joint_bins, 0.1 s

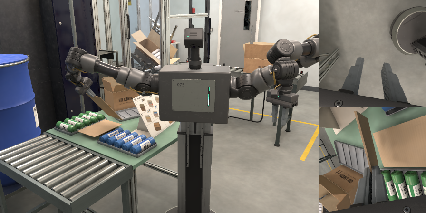R joints -31 119 -119 91 25 48 -156, -194 -692 295, -53 34 -78, 66 -42 -63, 2. L joints 155 53 -127 132 -81 39 -65, 360 366 390, 0 0 -100, -70 -71 0, 30. Torso joints 745. Base. Camera 1502 104 826, -93 -19 -32, -19 98 -2

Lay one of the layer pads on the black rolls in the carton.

129 135 134 130 125 142 142 3 128 129 128 128 128 128 128 70 128 128 128 128
